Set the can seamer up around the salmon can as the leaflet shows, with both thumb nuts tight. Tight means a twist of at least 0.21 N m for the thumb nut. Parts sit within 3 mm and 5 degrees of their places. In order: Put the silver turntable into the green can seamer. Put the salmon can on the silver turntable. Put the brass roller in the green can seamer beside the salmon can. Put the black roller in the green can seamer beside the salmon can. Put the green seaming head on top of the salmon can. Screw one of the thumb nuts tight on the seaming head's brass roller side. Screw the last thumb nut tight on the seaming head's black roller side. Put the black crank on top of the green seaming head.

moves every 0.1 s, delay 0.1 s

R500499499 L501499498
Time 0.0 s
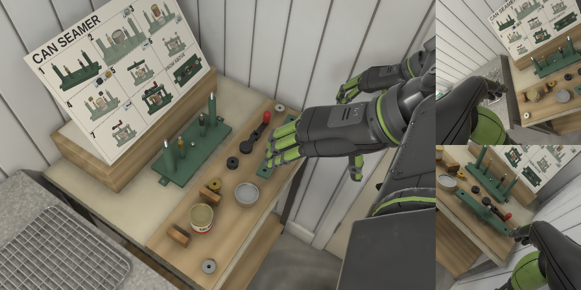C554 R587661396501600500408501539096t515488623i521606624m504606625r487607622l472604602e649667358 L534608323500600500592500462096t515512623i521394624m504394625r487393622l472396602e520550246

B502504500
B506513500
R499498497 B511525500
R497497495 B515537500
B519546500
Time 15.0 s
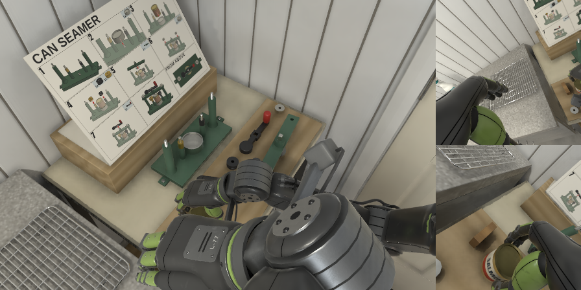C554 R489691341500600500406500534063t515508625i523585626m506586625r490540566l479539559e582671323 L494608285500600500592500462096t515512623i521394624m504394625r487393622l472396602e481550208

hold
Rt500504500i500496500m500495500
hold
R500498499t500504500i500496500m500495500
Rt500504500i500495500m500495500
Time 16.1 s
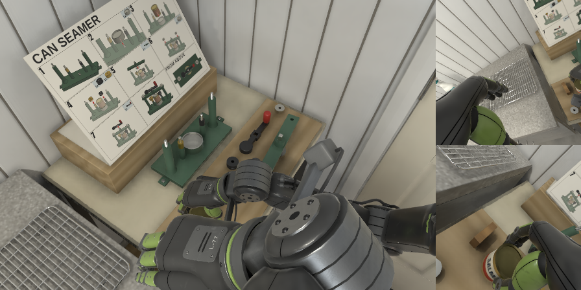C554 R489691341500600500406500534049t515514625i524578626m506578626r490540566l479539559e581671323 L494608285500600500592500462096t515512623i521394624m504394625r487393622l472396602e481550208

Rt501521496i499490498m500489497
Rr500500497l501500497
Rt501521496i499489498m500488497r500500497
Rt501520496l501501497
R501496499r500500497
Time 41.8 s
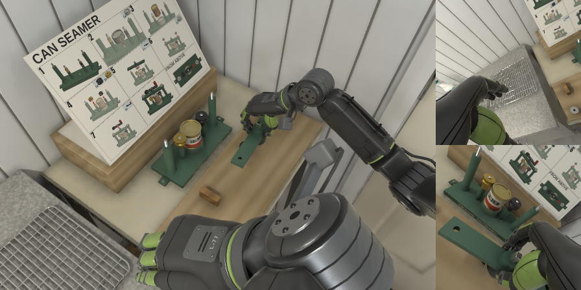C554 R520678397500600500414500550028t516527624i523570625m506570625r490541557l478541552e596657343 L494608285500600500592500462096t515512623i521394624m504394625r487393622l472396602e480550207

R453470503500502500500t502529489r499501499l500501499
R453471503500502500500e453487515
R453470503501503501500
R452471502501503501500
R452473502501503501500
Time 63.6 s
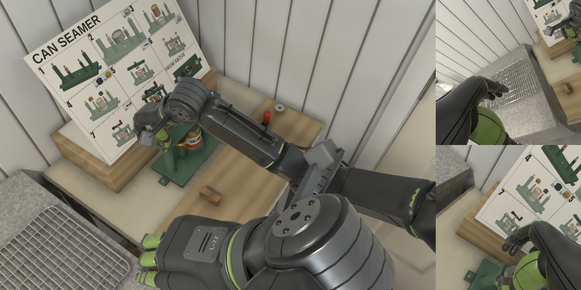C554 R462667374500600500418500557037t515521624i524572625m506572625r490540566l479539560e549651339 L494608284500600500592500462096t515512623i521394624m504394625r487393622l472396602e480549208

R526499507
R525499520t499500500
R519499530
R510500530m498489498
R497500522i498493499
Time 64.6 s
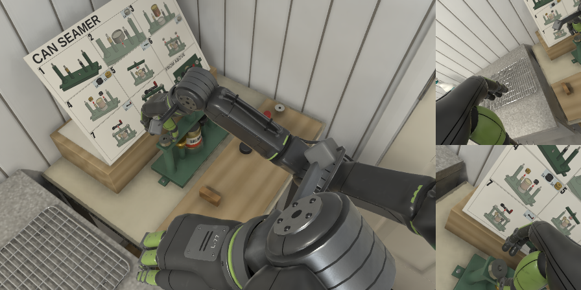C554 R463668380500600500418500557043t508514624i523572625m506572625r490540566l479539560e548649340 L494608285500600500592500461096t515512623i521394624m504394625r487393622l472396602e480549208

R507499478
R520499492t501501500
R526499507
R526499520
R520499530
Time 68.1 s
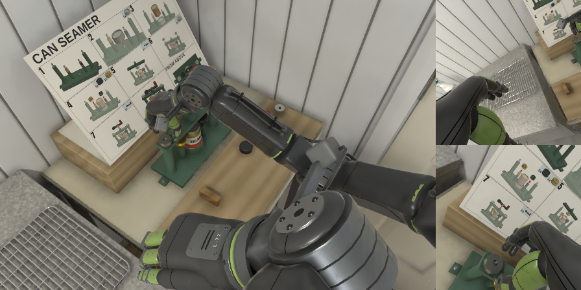C554 R465668384500600500418500557039t510518624i524572625m506572625r490540566l479539560e549648342 L494608285500600500592500462096t515512623i521394624m504394625r487393622l472396602e480549208

R492498467t509506500
R503499480500496500500t505506500
R510499499500489500500t501502500
R512499513500485500500t499500500
R513499516500483500500
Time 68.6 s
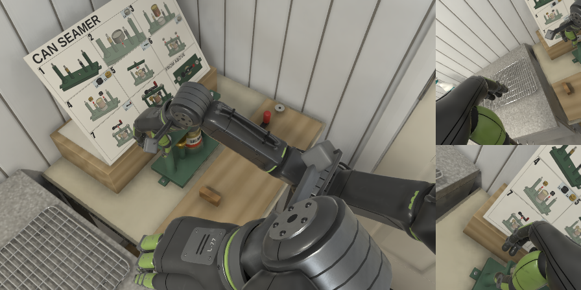C554 R465668376500600500411500545035t516522624i524572625m506572625r490540566l479539560e551650341 L494608284500600500592500462096t515512623i521394624m504394625r487393622l472396602e481549208

R509497511500487501500
R504497504500494501500
R501498499
hold
hold
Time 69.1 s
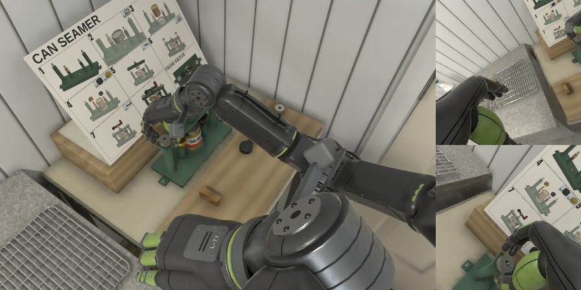C554 R467668379499600500406499534036t515521624i524572625m506572625r490540566l479539560e554649344 L494608285500600500592500462096t515512623i521394624m504394625r487393622l472396602e480549208

hold
R501499499
R501500499
hold
R501499498
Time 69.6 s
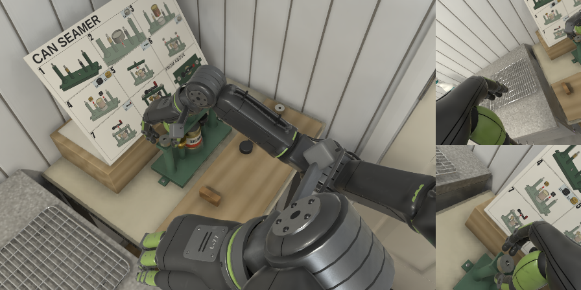C554 R467668380499600500406499534036t515521624i524572625m506572625r490540566l479539560e554649344 L494608285500600500592500462096t515512623i521394624m504394625r487393622l472396602e481549208

hold
hold
Rt500505500i500495500m500495500
hold
Rt500505500i500495500m500495500
Rt500504500i500495500m500495500
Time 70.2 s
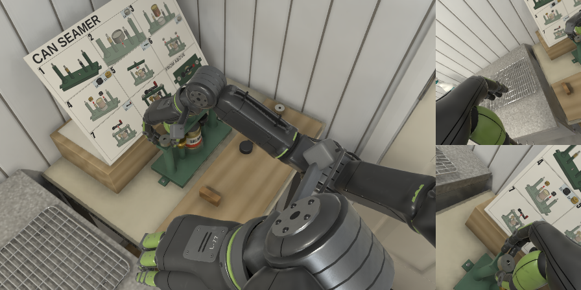C554 R467668379499600500406499534027t515526624i524567625m506568625r490540566l479539560e554649344 L494608285500600500592500462096t515512623i521394624m504394625r487393622l472396602e481549208

Rt500504500i500495500m499500500
R501498499t500499500i500495500m500501500
Ri500494500
Rt501508498i499497499m500495498
R501498499500500499500t501518495i499493497m500490497r500500497l500500498
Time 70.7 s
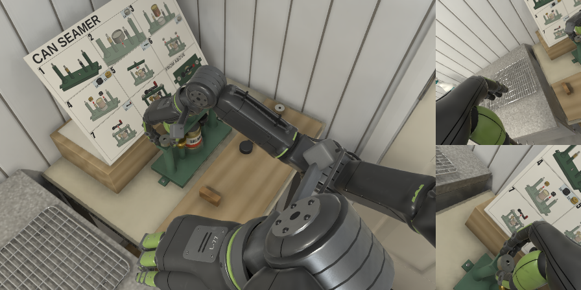C554 R467668379499600500406499534024t515526624i524562626m506568625r490540566l479539560e554649344 L494608285500600500592500462096t515512623i521394624m504394625r487393622l472396602e481549208

Rt501516496m500492497l501500497
R501498499500501500500t502517495i499491497m500491497r500500497
R501498499500508501500t502520494i498490497m499489496r500500497l501501497
R501498499500515500500t502522493r500500497
R501498499500518500500t503525491i498489496m499487495r500500497l500500498
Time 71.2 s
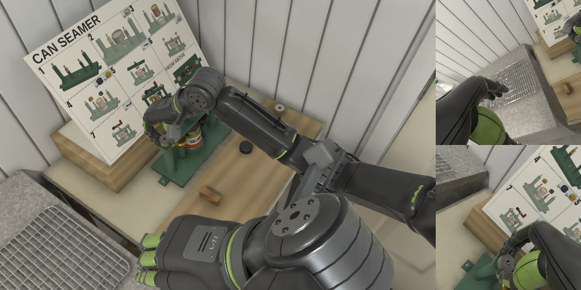C554 R467668379500600500410500544021t514528624i524561625m506567625r490540561l479540555e553650343 L494608285500600500592500462096t515512623i521394624m504394625r487393622l472396602e481549208

R501498499500518500500t504527490i497487495m499485494r500501497l500500498
R501498499500519500500t505530489i497486495m499484494l500500498
R501498499501519500500t506530489r500501497l500501498
R501498499501519500500l500501498
R501498500500519499500t508530488m500483493r500501498
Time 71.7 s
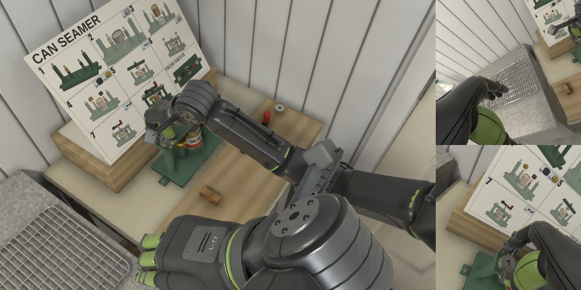C554 R467668379499600500431499572020t511529624i524561625m506567626r490541557l479540552e550652338 L494608285500600500592500462096t515512623i521394624m504394625r487393622l472396602e481549208

R502498500500519499500
R502498500500519500500t510529489r500501499l500501499
R503498500500519500500t508530489i497486495m499480492r499501499
R504498501500519499500
R504498501500519499500t505527489m499479491
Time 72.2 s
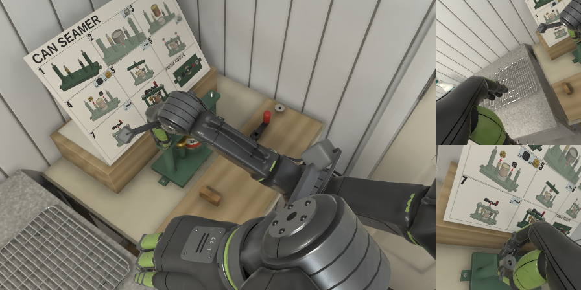C554 R466668379499600500459499591016t515532624i524558625m507568626r490542556l478542551e544651334 L494608285500600500592500462096t515512623i521394624m504394625r487393622l472396602e481549208

R505498501500518499500
R505498501500514499500
R505498500500510499500
R506498500500508499500i497490496m497478491r500501500
R506498501500508499500
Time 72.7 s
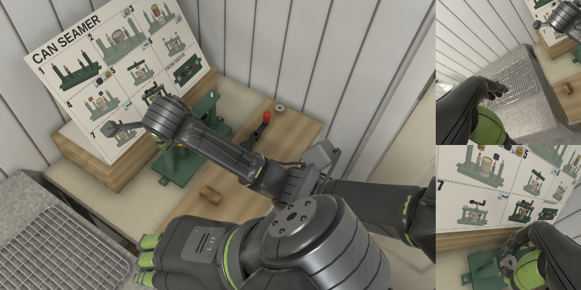C554 R465668379499600501480499598016t513533624i524557625m508569626r490543556l478542551e539650331 L494608285500600500592500462096t515512623i521394624m504394625r487393622l472396602e481549208

R502498499500500500500
hold
Rt509527489m499477490
hold
hold
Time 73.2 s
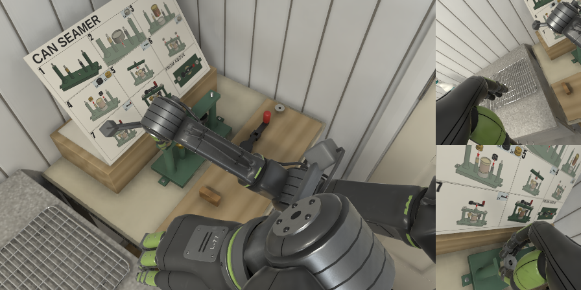C554 R465668379499600501480499598015t513533624i523557625m505568626r490543556l478542551e539650331 L494608285500600500592500462096t515512623i521394624m504394625r487393622l472396602e481549208

R501498498500500500500
hold
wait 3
R501498498500500500500i499492497
hold
hold
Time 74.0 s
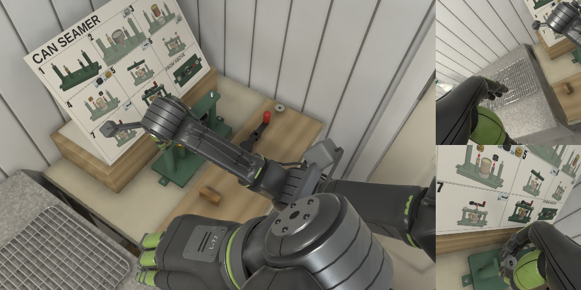C554 R465668379498600501479499598014t513533624i523555624m504568626r490543556l478542551e539650331 L494608285500600500592500462096t515512623i521394624m504394625r487393622l472396602e481549208

hold
R501498498500500500500
Ri498494498m501477489 L501498498
hold
hold
Rt506520493i499496498m499483493
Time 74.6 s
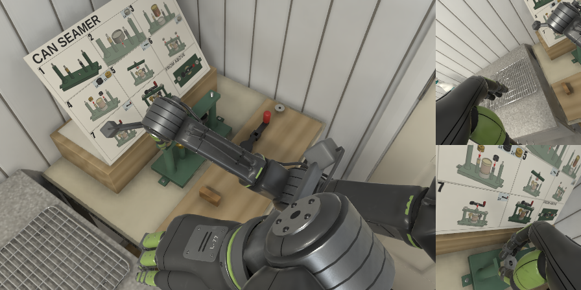C554 R465668379498600501478499598015t514532624i523555624m507568626r490543556l478542551e539650331 L494607285500600500592500462096t515512623i521394624m504394625r487393622l472396602e481549208

R502498498500501500500t502506498i500499499m499495498
R503498499500502499500t500499500i500501500m499501500
Rt500496500i500503500m500503500
Rt500494500i500506500m500504500
Rt501490500i500515500m500508499r500499502l500499501
Ri501518501r500498506l501498505
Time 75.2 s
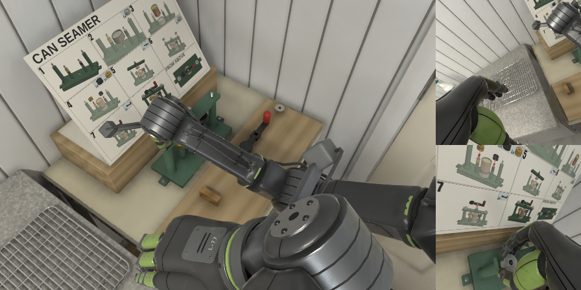C554 R465668378499600501480499598024t514528624i524560624m506573626r490543556l478542551e539650331 L494607284500600500592500462096t515512623i521394624m504394625r487393622l472396602e481549208

Ri500517500m500500499r500499504
Rt501499501i500505501m500495500r500499506
Ri499498501r500499505l500500504
R500495498i500495501m500497500
R501482498500501500500l501499502
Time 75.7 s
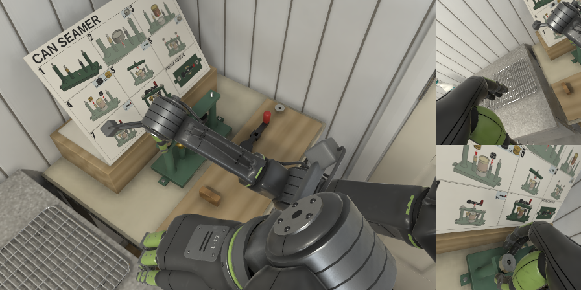C554 R466668379499600501480499598038t515521625i524575626m506573626r490541564l478539557e539649331 L494607285500600500592500462096t515512623i521394624m504394625r487393622l472396602e481549208

R504468501500502500500r500500501l501500501
R513460507500502500500
R525462514500503500500l500500501
R536480522500504500500 L501499499
R542499527500504500500
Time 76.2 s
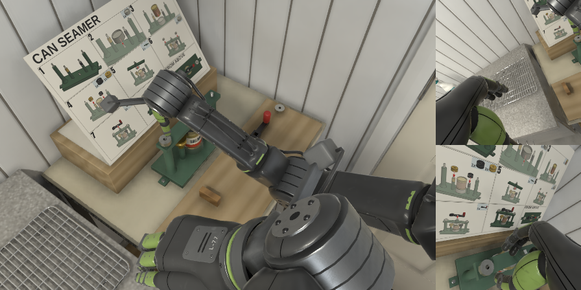C554 R475652385499600501485499599036t515521625i524572626m506573625r490540566l479539559e540645337 L494607285500600500592500462096t515512623i521394624m504394625r487393622l472396602e481549208

R544512528499504499500
R544516527500504499500
R544517527500503500500
R543517526500503500500
R544518527500503499500
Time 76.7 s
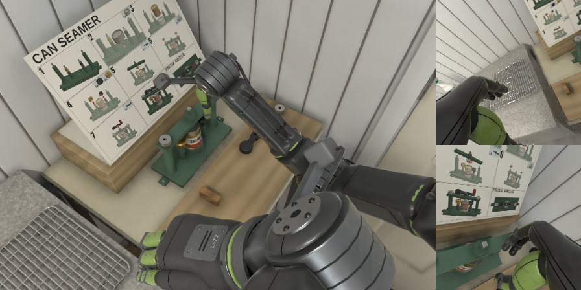C554 R497659400499600500491500600036t515521625i524572626m506573625r490540566l479539559e557652343 L494607285500600500592500462096t515512623i521394624m504394625r487393622l472396602e481549208

R544518527500503499500e534506508
R543517527500503500500
R543517527501503500500
R543517527501503500500
R544517527500503500500
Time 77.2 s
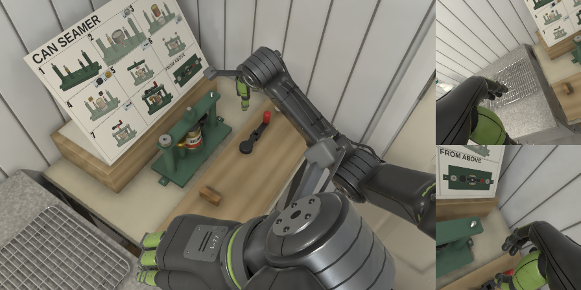C554 R520670416500600500497500600036t515521625i524572626m506573625r490540566l479539559e575655346 L494607285500600500592500462096t515512623i521394624m504394625r487393622l472396602e481549208

R544517526500503500500
R543517526500503500500
R539520524501503500500
R534523521501503499500
R521524512500503499500
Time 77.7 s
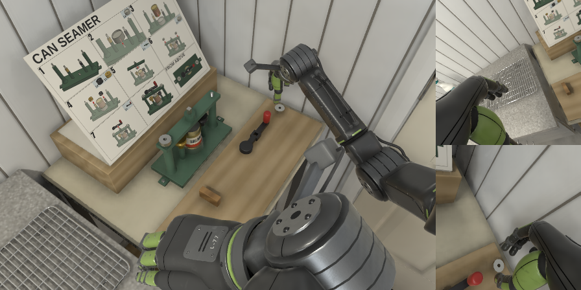C554 R543681430500600500502500600036t515521625i524572626m506573625r490540566l479539559e586655346 L494607285500600500592500462096t515512623i521394624m504394625r487393622l472396602e480549207

R510521505
R503513500501501500500
hold
hold
hold
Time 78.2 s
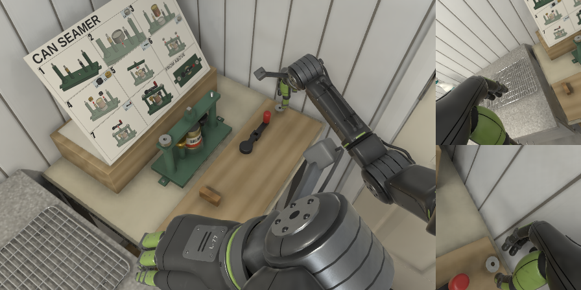C554 R547689433500600500505500600036t515521625i524572626m506573625r490540566l479539559e587656345 L494608285500600500592500462096t515512623i521394624m504394625r487393622l472396602e480549207

R497508499
R494518499
R495522498
R498520498
R500511499
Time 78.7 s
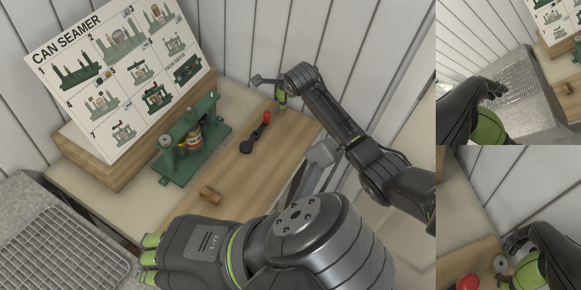C554 R545698433501600500505500600036t515521625i524572626m506573625r490540566l479539559e585658344 L494608285500600500592500462096t515512623i521394624m504394625r487393622l472396602e480549207

hold
R501499498
hold
Rt500506500i500494500m500495500
hold
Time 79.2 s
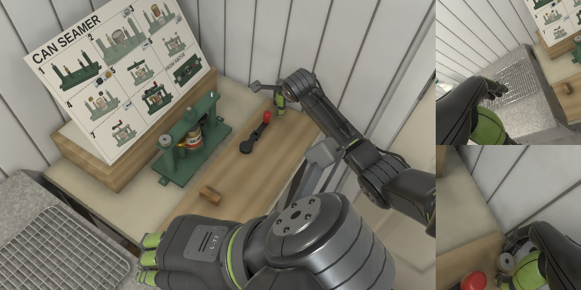C554 R545699433500600500504500600034t515523625i524571626m506572625r490540566l479539559e585658343 L494607285500600500592500462096t515512623i521394624m504394625r487393622l472396602e480549207

Rt500506500i500493500m500495500
Rt500506500i500493500m500495500
Rt500505500i500493500m500497500
Rt500505498i499497499m500498499
Rt501511497i499496498m500496498r500500497l500501498
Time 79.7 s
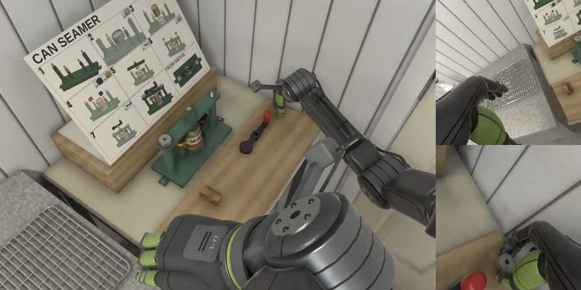C554 R545699433500600500504500600023t515527625i525564627m506567626r490540566l479539559e585658343 L494607285500600500592500462096t515512623i521394624m504394625r487393622l472396602e480549207

Rt502516495i498494497m500494497l501500497
Rr500500497l501501497
Rt502515496i499492498m500492498r500500497l501501498
R500497499l501500498
Rr500500497l500500498
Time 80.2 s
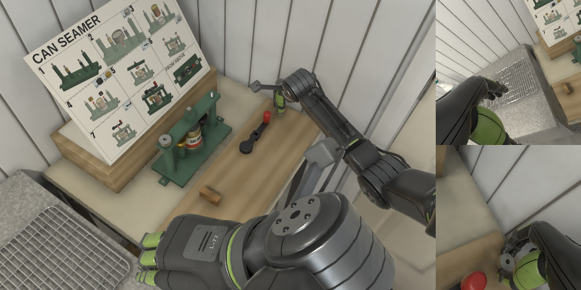C554 R545699433500600500505500600021t515529624i524564625m506567625r490540562l479540556e585658343 L494607285500600500592500462096t515512623i521394624m504394625r487393622l472396602e480549207

R501495499500499501500m499492497l500500498
R500485499500495501500r500501497l500500498
R499471498500490500500
R492458496500486500500m500493497r500501497l500501498
R486453494500483500500
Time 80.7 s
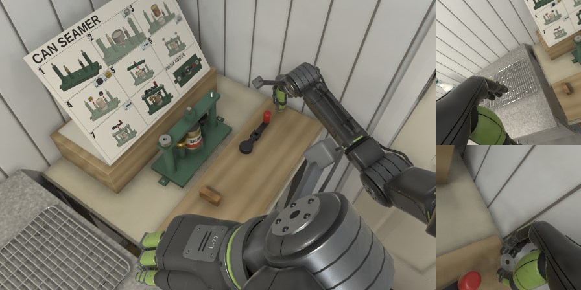C554 R544691433500600500494500600021t515529624i524564626m506566625r490541558l479540553e588656346 L494607285500600500592500462096t515512623i521394624m504394625r487393622l472396602e480549207

R480458493500482500500
R476468492500482500500r500501499l500501499
R471475491500482500500
R467478490500481500500
R461480488500481500500
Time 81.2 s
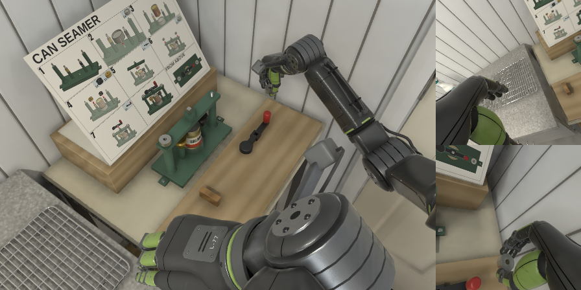C554 R531673429500600500461500592021t515529624i524564626m506566625r490542556l478542551e585650352 L494607285500600500592500462096t515512623i521394624m504394625r487393622l472396602e480549207

R457481487500482501500
R454481486500482501500
R454481486500481501500
R456482487500481501500
R459484488500482501500
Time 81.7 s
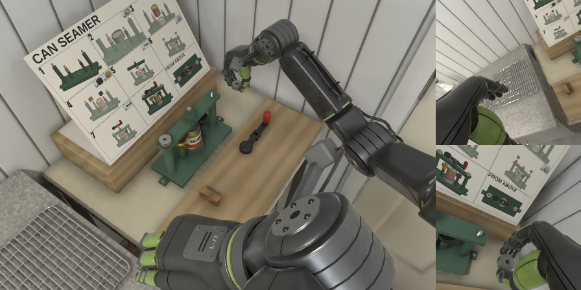C554 R507664423500600500431500573021t515529624i524564626m506566625r490542556l478542551e571642356 L494607285500600500592500462096t515512623i521394624m504394625r487393622l472396602e480549207

R471494490500486500500
R484504494500490500500
R494505497500494501500
hold
hold
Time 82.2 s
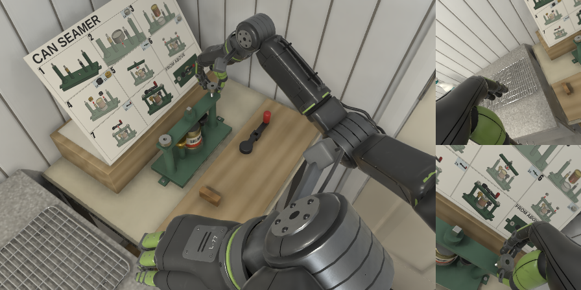C554 R495663419500600499418501557021t515529624i524564626m506566625r490542556l478542551e565640356 L494607285500600500592500462096t515512623i521394624m504394625r487393622l472396602e481549208

R501498498
R500499498
R500501498501500500500
R500503498
R500503498
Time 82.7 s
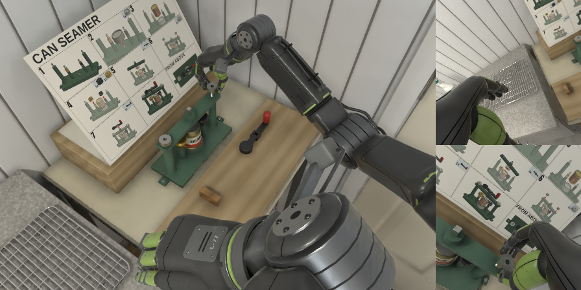C554 R495664419500600500418500557021t515529624i524564626m506566625r490542556l478542551e565640356 L494607285500600500592500462096t515512623i521394624m504394625r487393622l472396602e481549207

R501503499
R501503499
R501503498
R501503498
R501503499
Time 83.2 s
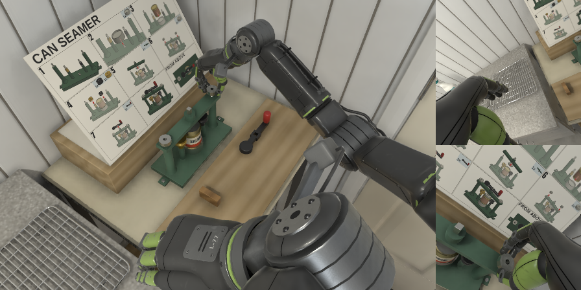C554 R495666419500600500418500557021t515529624i524564626m506566625r490542556l478542551e566641355 L494607285500600500592500462096t515512623i521394624m504394625r487393622l472396602e481549207

R501501499
hold
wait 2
R501499498t501507498i499496499m500496499
R501498498t500501500i500500501m500499500
Rt500498500i500502500m500502500
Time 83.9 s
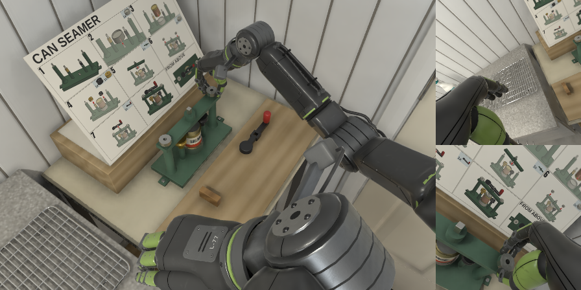C554 R495667419500600500418500557022t515529624i524564626m506567625r490542556l478542551e566641355 L494607285500600500592500462096t515512623i521394624m504394625r487393622l472396602e481549208

R500498496t500496500i500504500m500504500
R492498485t500492500i500509499m500507500r500499502l500499501
R487497476i499508499m500507500r500497503l501497503
R500497483t500496500i499504500r500499506l500499504
R518498497500500499500m500499500r500499504l500499503
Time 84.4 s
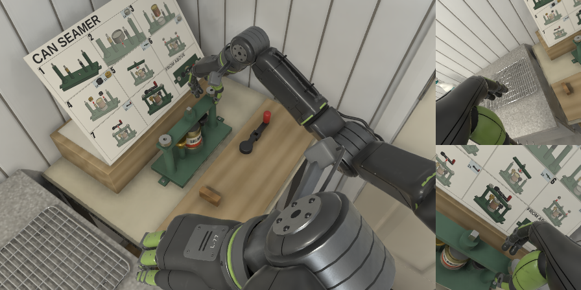C554 R494667413500600500418500557039t515521625i524573626m506576625r490540561l478540554e566644353 L494608284500600500592500462096t515512623i521394624m504394625r487393622l472396602e481549207

R525498514i500499500m500497500r500500503l500501504
R523499526r500500502
R516499531m498489498r500500502
R506499528m499488498r500500502l500500502
R490498514501501500500i498492499m500497499r500500502
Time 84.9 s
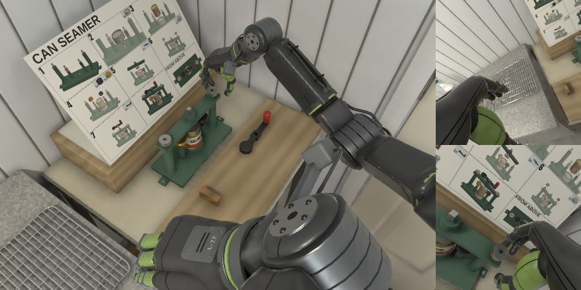C554 R500667425501600499418501557037t515521625i524574625m506571625r490540564l478540558e567639357 L494607285500600500592500462096t515512623i521394624m504394625r487393622l472396602e481549208

R478497498i499498500m500501500r500500502
R474498482l501499501
R478498472i500501500
R488499468
R500499472t505506499
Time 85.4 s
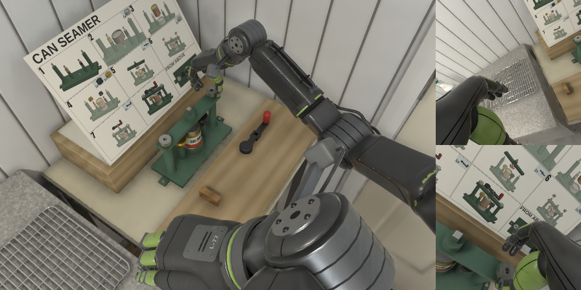C554 R490667416501600501418500557038t514519625i523572625m506572625r490540566l479539560e563641354 L494607285500600500592500462096t515512623i521394624m504394625r487393622l472396602e480549207

R515499485t501503500
R524499499t500501500
R526498515
R524499526
R517500532m498491499
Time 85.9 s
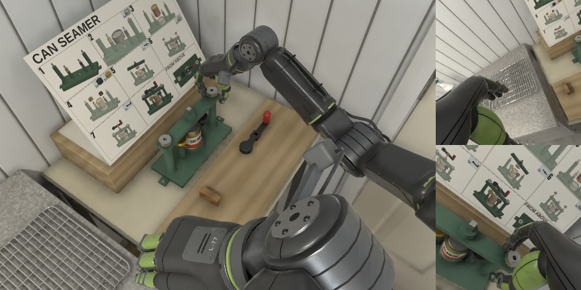C554 R498666418500600501417499556042t515522624i525578626m507580627r490540566l479539560e570643355 L494608284500600500592500462096t515512623i521394624m504394625r487393622l472396602e481549207

R506500528i499494500m499489498
R490498514i499492499m500497499
R478497498i500498500m500501500
R474498482
R478498472i500501500
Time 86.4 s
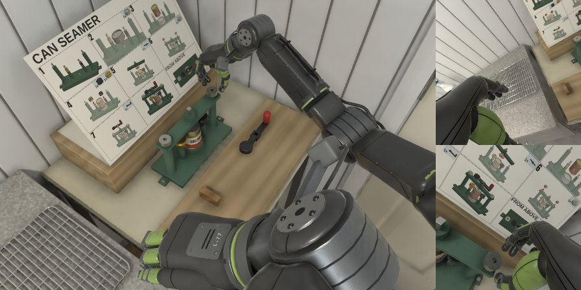C554 R492667422501600501418501557040t510517624i524572625m506572625r490540566l479539560e562638357 L494607285500600500592500462096t515512623i521394624m504394625r487393622l472396602e480549207

R488499468
R499499472t506506500
R514499485t502502500
R524498499
R526498514t499500500
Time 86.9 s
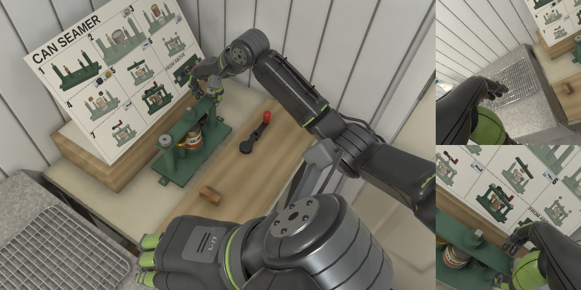C554 R495667414500600501418500557038t516522625i524572625m508577626r490540566l479539560e568645354 L494607285500600500592500462096t515512623i521394624m504394625r487393622l472396602e481549208

R524499525
R517500532m498491498
R506500529m498489498
R490498514i498492500m500497500
R478497498i499498500
